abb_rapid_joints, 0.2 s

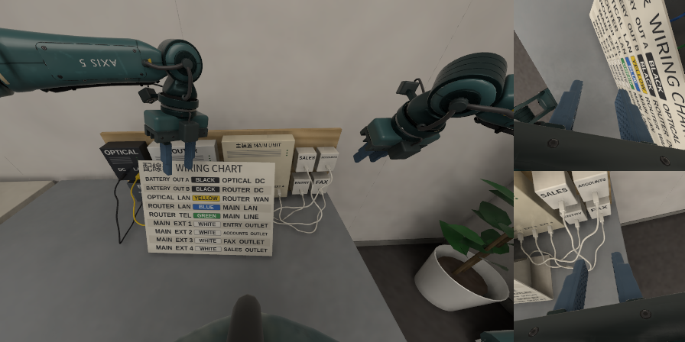R joints 118 70 -98 122 -96 81 -128, 461 -290 1105, 53 0 -85, 0 -100 0, 30. L joints 122 27 -109 90 -63 103 -75, 447 160 1102, -12 23 -96, 73 -63 -25, 40. Torso joints 385. Base. Camera 116 -4 1328, 80 -4 -60, -5 -100 0
T_ROB_R: MoveAbsJ [118.5,70.0,-97.6,121.8,-96.4,81.4,-127.6], vmax, fine, tool0;
T_ROB_R: g_MoveTo 29.6;
T_ROB_L: MoveAbsJ [122.4,27.2,-109.3,89.8,-62.9,102.5,-74.7], vmax, fine, tool0;
T_ROB_L: g_MoveTo 39.8;
Set_torso [385.4];
Set_base [0.0,0.0,0.0];

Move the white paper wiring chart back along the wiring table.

T_ROB_R: MoveAbsJ [118.5,70.1,-97.5,121.8,-96.4,81.4,-127.8], vmax, fine, tool0;
T_ROB_L: MoveAbsJ [123.9,31.3,-109.2,95.6,-68.7,101.1,-80.3], vmax, fine, tool0;
Set_base [0.0,0.2,0.0];
